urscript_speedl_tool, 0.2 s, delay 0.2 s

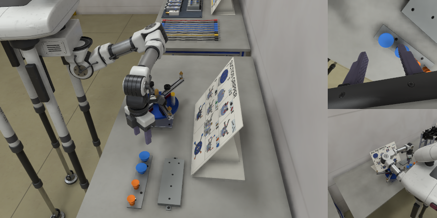R -114 691 692, 0 100 1, 67 1 -74, 56. Base. Camera 820, -3 63 77, 100 5 0

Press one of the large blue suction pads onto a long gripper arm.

speedl(in_tool([0.001, 0.002, 0.145, 0.00, 0.00, 0.00]), a=5)
rq_move(126)
set_base([0.000, 0.000, 0.00])
